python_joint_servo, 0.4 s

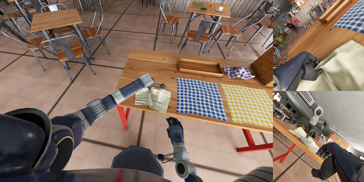R joints -30 -45 3 105 44 22 -35, 337 -143 13, 63 13 -76, 75 16 65, 50, tips 15 14 124, 21 79 125, 4 79 125, -13 80 121, -27 81 109. L joints 8 43 -58 67 12 -63 40, 593 9 24, 0 1 -100, -99 14 0, 0, tips 18 -44 123, 23 -58 126, 4 -54 124, -12 -50 122, -28 -52 109. Torso joints 590. Base. Head 12 54. Camera 104 14 661, 57 12 -81, 20 -98 0
right.servo_j([-0.531, -0.788, 0.058, 1.826, 0.760, 0.392, -0.614])
right.gripper.move(0.050)
right.move_thumb(0.015, 0.014, 0.124)
right.move_index(0.021, 0.079, 0.125)
right.move_middle(0.004, 0.079, 0.125)
right.move_ring(-0.013, 0.080, 0.121)
right.move_little(-0.027, 0.081, 0.109)
left.servo_j([0.132, 0.746, -1.005, 1.166, 0.206, -1.101, 0.701])
left.gripper.move(0.000)
left.move_thumb(0.018, -0.044, 0.123)
left.move_index(0.023, -0.058, 0.126)
left.move_middle(0.004, -0.054, 0.124)
left.move_ring(-0.012, -0.050, 0.122)
left.move_little(-0.028, -0.052, 0.109)
torso.move(0.590)
base.move(0.000, 0.000, 0.000)
head.move(0.201, 0.949)

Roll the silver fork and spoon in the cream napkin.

right.move_middle(0.004, 0.080, 0.125)
right.move_ring(-0.013, 0.079, 0.121)
left.servo_j([0.130, 0.733, -1.006, 1.144, 0.196, -1.073, 0.703])
left.move_thumb(0.018, -0.066, 0.112)
left.move_index(0.020, -0.041, 0.119)
left.move_middle(0.004, -0.049, 0.122)
left.move_ring(-0.012, -0.051, 0.122)
left.move_little(-0.028, -0.053, 0.109)
head.move(0.199, 0.949)
